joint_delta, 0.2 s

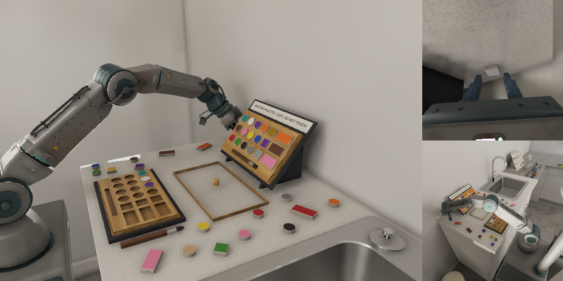R joints -12 50 11 60 -46 52 70, 806 132 27, 53 -30 -79, 49 87 0, 43. Torso joints 430. Base. Camera 248 -816 447, 38 85 -36, 91 -42 -4

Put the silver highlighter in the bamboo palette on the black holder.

R500501499499500499499500 B500500500
